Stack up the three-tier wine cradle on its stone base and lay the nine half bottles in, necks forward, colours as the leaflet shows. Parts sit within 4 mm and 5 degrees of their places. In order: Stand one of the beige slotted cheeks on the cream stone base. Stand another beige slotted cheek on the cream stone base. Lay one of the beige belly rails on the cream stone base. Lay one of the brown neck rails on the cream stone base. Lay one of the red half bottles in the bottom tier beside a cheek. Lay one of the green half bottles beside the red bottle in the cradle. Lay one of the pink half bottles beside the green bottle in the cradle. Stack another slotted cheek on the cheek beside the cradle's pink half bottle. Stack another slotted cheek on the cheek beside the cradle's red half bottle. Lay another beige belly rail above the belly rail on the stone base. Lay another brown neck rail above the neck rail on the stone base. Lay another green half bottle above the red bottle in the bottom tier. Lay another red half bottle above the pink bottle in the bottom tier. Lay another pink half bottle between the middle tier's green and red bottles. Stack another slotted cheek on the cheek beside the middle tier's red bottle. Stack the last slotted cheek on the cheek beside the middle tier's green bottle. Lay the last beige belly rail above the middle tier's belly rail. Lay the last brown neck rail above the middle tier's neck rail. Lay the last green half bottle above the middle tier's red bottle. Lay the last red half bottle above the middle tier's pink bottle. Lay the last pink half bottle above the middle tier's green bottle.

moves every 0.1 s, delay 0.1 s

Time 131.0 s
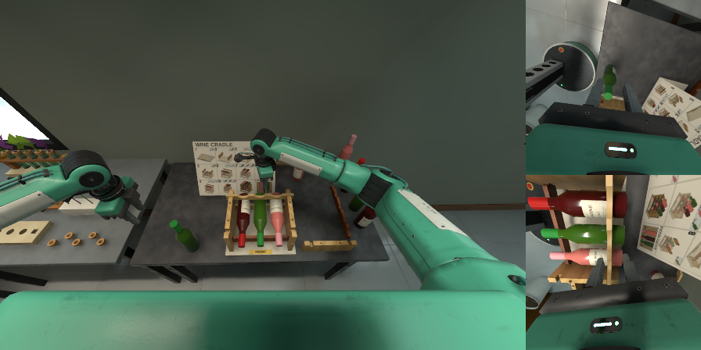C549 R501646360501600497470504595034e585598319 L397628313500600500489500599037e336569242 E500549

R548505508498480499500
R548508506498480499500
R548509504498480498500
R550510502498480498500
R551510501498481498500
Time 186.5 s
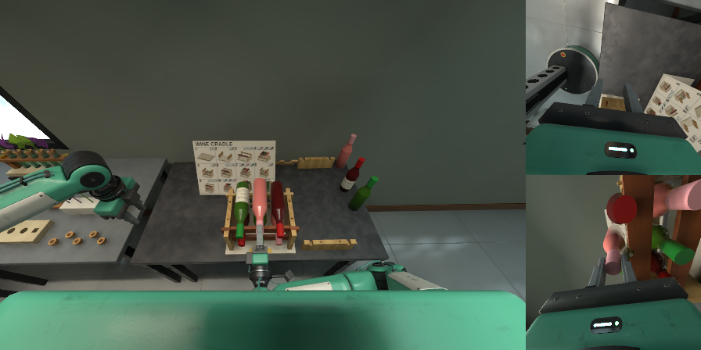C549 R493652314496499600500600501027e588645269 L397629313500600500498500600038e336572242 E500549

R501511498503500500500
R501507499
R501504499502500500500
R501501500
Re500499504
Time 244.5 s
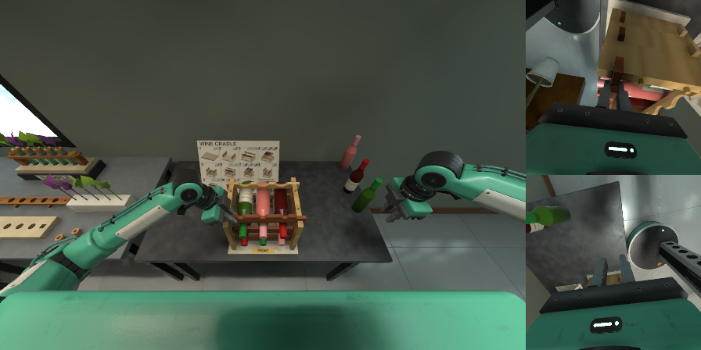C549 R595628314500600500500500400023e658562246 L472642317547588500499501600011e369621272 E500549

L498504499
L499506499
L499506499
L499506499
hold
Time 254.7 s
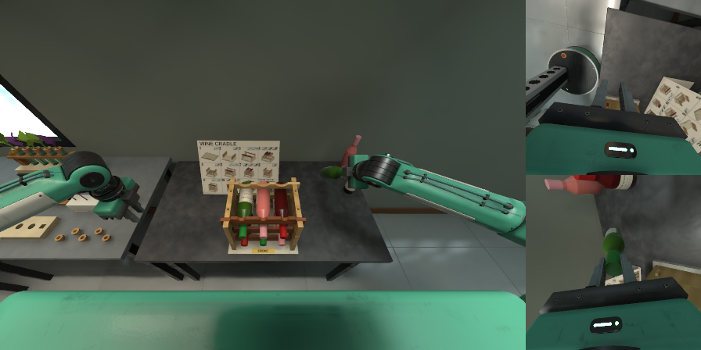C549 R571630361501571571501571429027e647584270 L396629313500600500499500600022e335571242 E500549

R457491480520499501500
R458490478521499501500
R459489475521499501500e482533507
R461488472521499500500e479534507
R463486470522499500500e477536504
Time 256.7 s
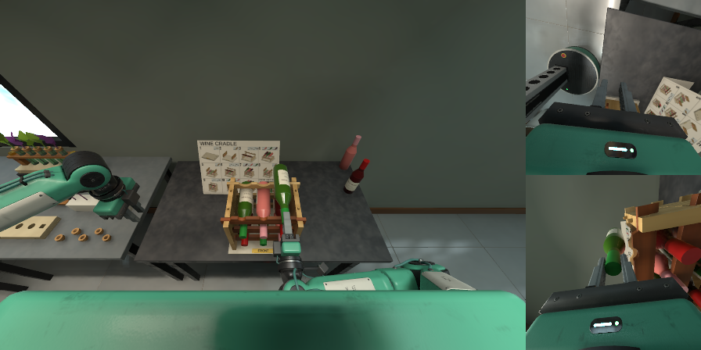C549 R515629315499499600500600501027e607636268 L396629313500600500499500600022e336571242 E500549

R502501499505501500500
R503506499506502500500
R503510499506502500500
R502511499
R501510499
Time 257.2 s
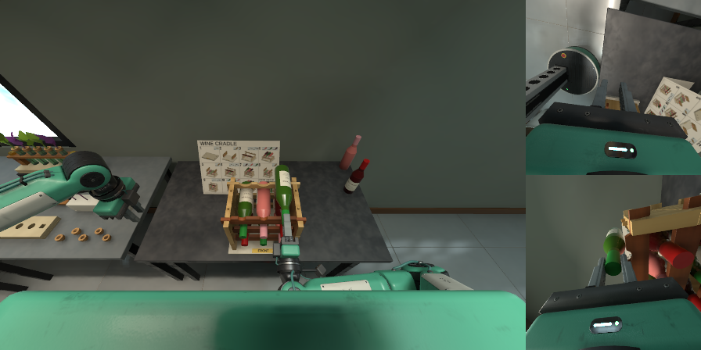C549 R515633315501495600500600505027e607637266 L396629313500600500499500600022e336571242 E500549

R501508499
R501505499502500501500
R501502499501500501500e499499502
Re499499503
hold
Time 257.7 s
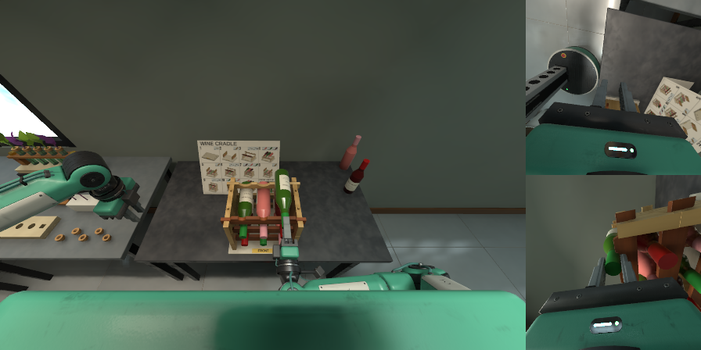C549 R515637315502498600500600503027e607638266 L396629313500600500499500600022e336571242 E500549

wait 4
R502497499
hold
hold
hold
R501498499501500500515
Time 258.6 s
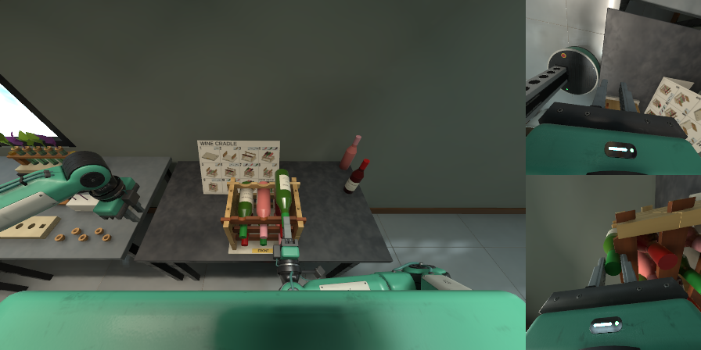C549 R515637315501498600500600502027e607637266 L396629313500600500499500600022e336571242 E500549

R501498499501500500511
hold
hold
R501500492
R501500480
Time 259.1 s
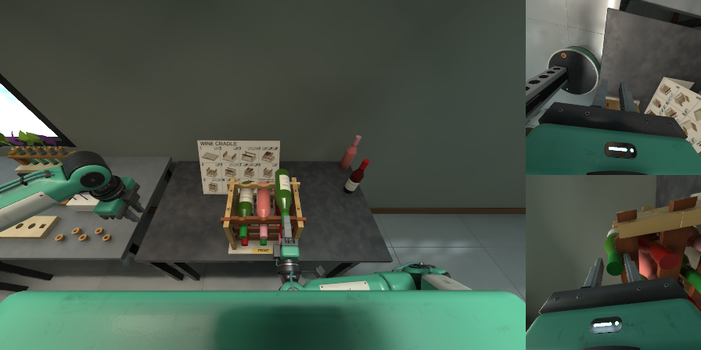C549 R515637314501497600500600503038e608637266 L396629313500600500499500600022e336571242 E500549

R500500469
R500500464e498510475
R502491469e500508473
R505476482
R511466500500500500511
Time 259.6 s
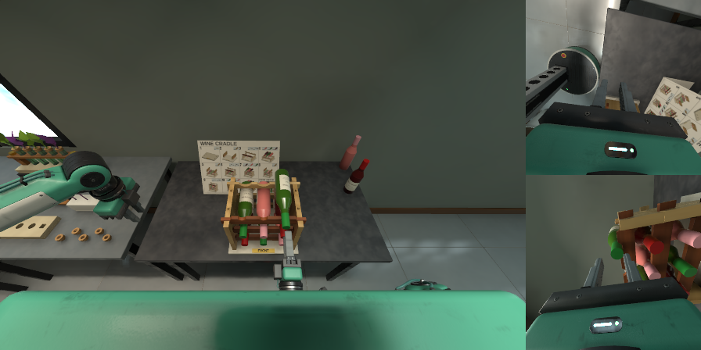C549 R516633301501497600500600503038e608641256 L396629313500600500499500600022e336571243 E500549

R519466516
R527474529500500500500
R534485537499500500500e534470518
R537494541495500500500e538464517
R538502543490500500500e538461513
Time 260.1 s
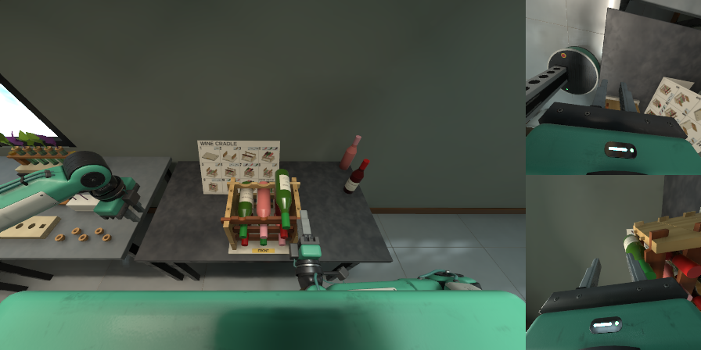C549 R529622316501500600500600500049e622629262 L396629313500600500499500600022e336571242 E500549

R536508541486500500500e535461510
R534511539482500500500e530462509
R532511537481500501500e527461509
R532510536480500501500e525461507
R533510535480500500500e523461506
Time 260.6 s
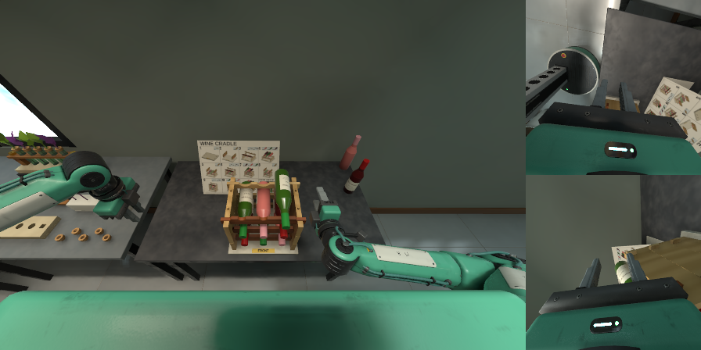C549 R546627337501530595500595470049e637609266 L396629313500600500499500600022e336571242 E500549

R534509534479500500500
R534507533480500500500
R534505532480500500500
R534504531480500501500
R535502530480500501500
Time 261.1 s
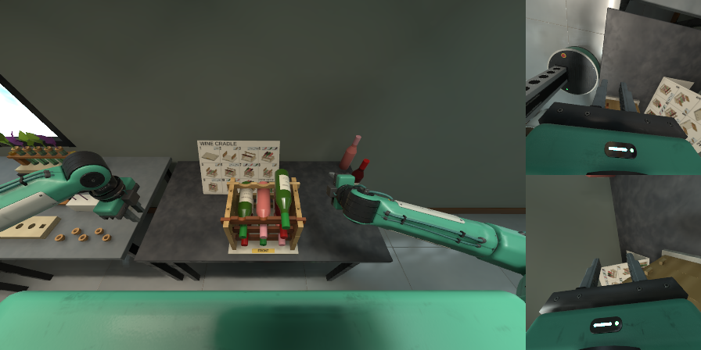C549 R564631355501562579500579438049e646591269 L396629313500600500499500600022e336571242 E500549

R537500529480500501500
R538497528480499500500
R538496526480499500500
R537495525480500501500
R536494524480500501500
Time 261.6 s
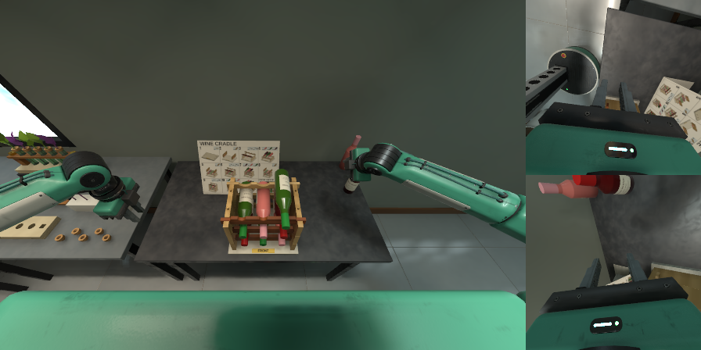C549 R583630370500585552500552415049e647581274 L396629313500600500499500600022e336571242 E500549

R537493523480500500500
R537493523480500500500
R537494524480500500500
R538495526481500500500
R539496527481500499500
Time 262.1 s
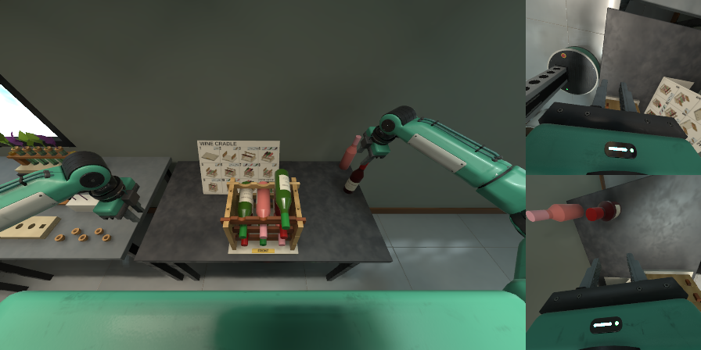C549 R602627384499598519500519402049e639578287 L396629313500600500499500600022e336571242 E500549

R539501526484500499500
R536509524488500499500e471494536
R529517517493500499500
R517521509
R507519502
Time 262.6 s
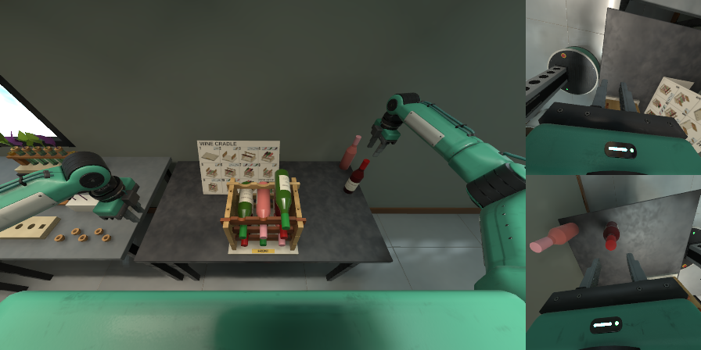C549 R618633394499600499501499400049e628577301 L396629313500600500499500600022e336570241 E500549

R502510499
hold
hold
hold
hold
R500500498
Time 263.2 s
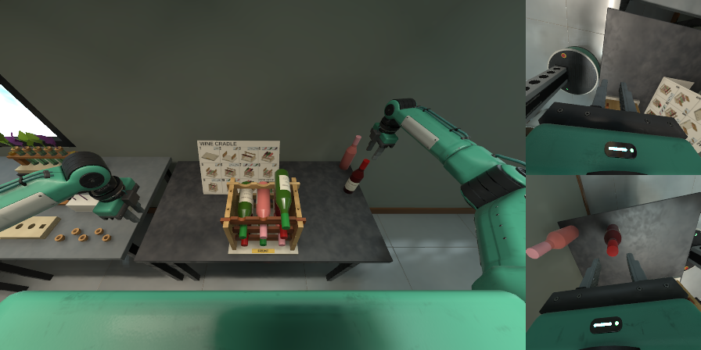C549 R618636395500600500501500400049e627578301 L396629313500600500499500600022e336570241 E500549

R499500498
hold
R500499499
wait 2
R500512499
R500525500
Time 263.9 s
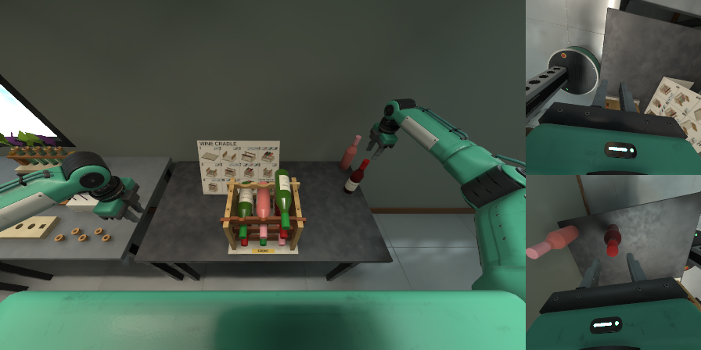C549 R618636395500600500501500400049e627579302 L396629313500600500499500600022e336570242 E500549

R500534500
R501532500
R500526498
R501517498
R500509498
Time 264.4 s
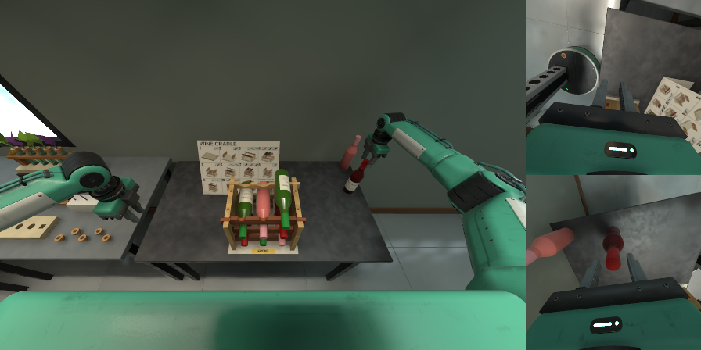C549 R618652395500600500501500400049e624585302 L396629313500600500499500600022e335570241 E500549

R500504498
hold
hold
R500499499500500500460
R500499499500500500460
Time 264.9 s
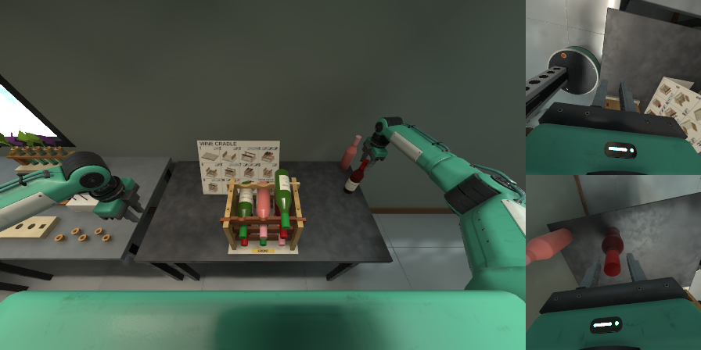C549 R618654395500600500501500400047e624586302 L396629313500600500499500600022e336570242 E500549

R500499499500500500463
hold
hold
hold
R500487499
R500475499
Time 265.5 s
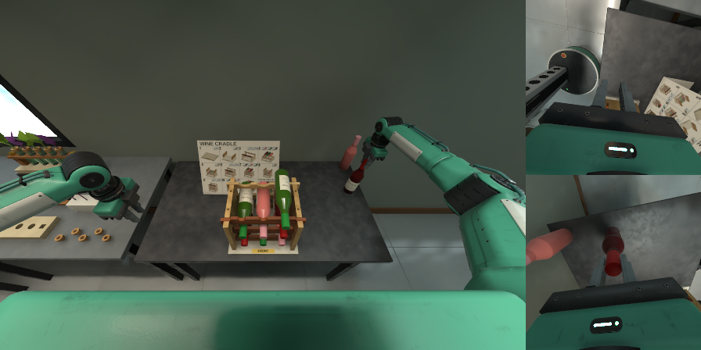C549 R618653394500600499501499400027e624585302 L396629313500600500499500600022e335570241 E500549

R500466499e505486500
R498467498502500500500e507485499
R499477498
hold
R500497498
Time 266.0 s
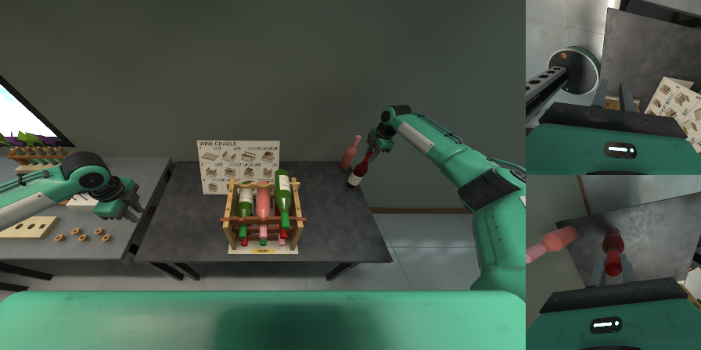C549 R618641395500600501501501400027e627580301 L396629313500600500499500600022e335570241 E500549

hold
hold
hold
hold
R499496498
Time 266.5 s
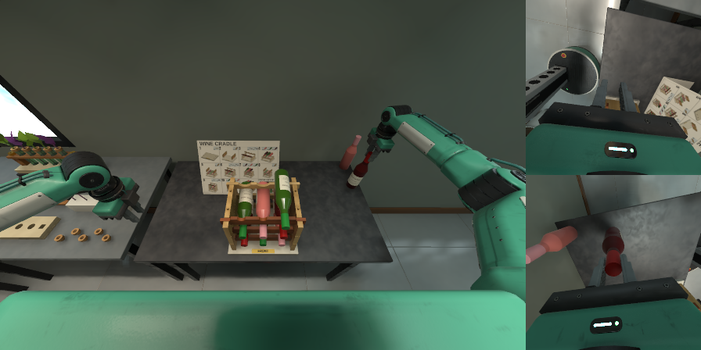C549 R618642394500600501501501400027e627580301 L396629313500600500499500600022e335570241 E500549

hold
R499496499
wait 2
R500496498
R499490498
R498480498501500500500
R493466496504500500500
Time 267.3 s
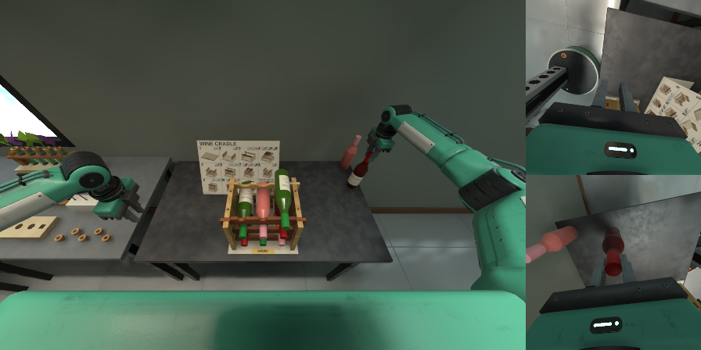C549 R617640394500600501501501400027e627579300 L396629312500600500499500600022e335570241 E500549

R486455492509500500500
R476452488513500500500
R466456485517500501500
R458466483518500501500
R454475481519500501500
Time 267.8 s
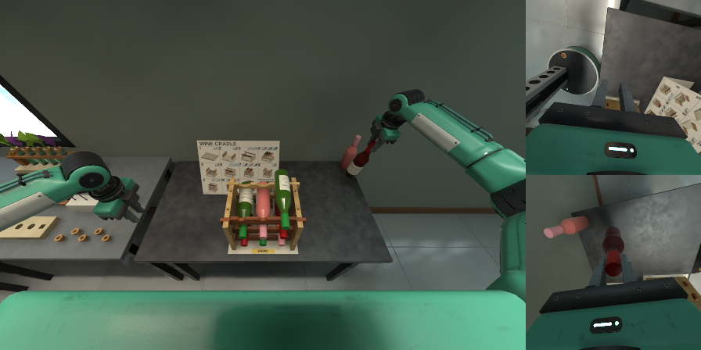C549 R606620390500597522500522403027e639575289 L396629313500600500499500600022e335570241 E500549

R451483480519500500500e512500482
R450489478519500500500e509502485
R450493476519499501500e506507487
R451495475519499501500e504508490
R452495474519499501500e500510495
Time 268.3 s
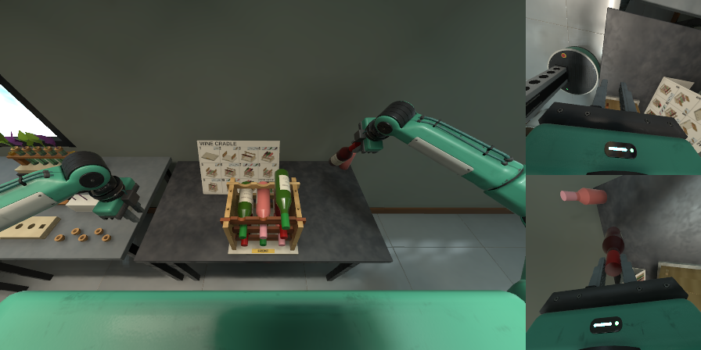C549 R581614379500584555500555416027e644577280 L396629313500600500499500600022e335570241 E500549

R452493473520499501500
R451494472520499501500
R453495472519499501500
R453496471519499501500
R454496469521499500500
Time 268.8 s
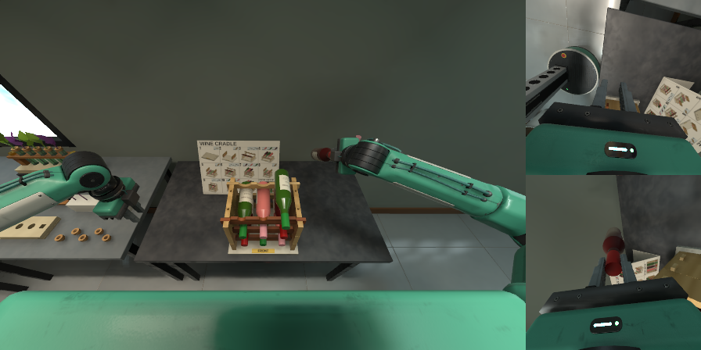C549 R557612366500561579500579439027e640588282 L396629313500600500499500600022e336571242 E500549

R455494468521499500500
R456494467521499500500
R457493466521500500500e467538513
R457494464521500501500e462538512
R457494463521500501500e459539510
